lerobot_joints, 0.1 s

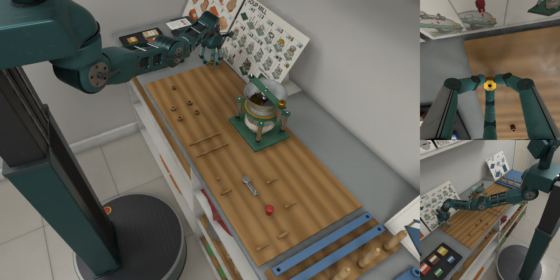R joints -37 62 32 17 -57 154, 583 413 52, 1 1 -100, -51 -86 -1, 20, tips 0 -18 152, 16 9 152, -16 9 152. Torso joints 588. Base. Camera 147 -682 864, 24 61 -76, 93 -36 0
{"j1.pos": -37.1, "j2.pos": 62.4, "j3.pos": 32.3, "j4.pos": 16.6, "j5.pos": -57.4, "j6.pos": 153.7, "grip.pos": 13, "thumb_x.pos": 0.0, "thumb_y.pos": -18.0, "thumb_z.pos": 151.6, "index_x.pos": 15.6, "index_y.pos": 9.0, "index_z.pos": 151.6, "middle_x.pos": -16.1, "middle_y.pos": 9.3, "middle_z.pos": 151.6, "t1.pos": 588.2, "forward.pos": 0.0, "left.pos": 0.0, "turn_left.pos": 0.0}

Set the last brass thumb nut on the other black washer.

{"j1.pos": -37.1, "j2.pos": 62.5, "j3.pos": 31.9, "j4.pos": 16.6, "j5.pos": -57.1, "j6.pos": 153.6, "grip.pos": 3, "thumb_x.pos": 0.0, "thumb_y.pos": -8.4, "thumb_z.pos": 147.8, "index_x.pos": 4.1, "index_y.pos": 2.1, "index_z.pos": 145.6, "middle_x.pos": -4.8, "middle_y.pos": 3.0, "middle_z.pos": 145.8, "t1.pos": 615.6, "forward.pos": 0.0, "left.pos": 0.0, "turn_left.pos": 0.0}
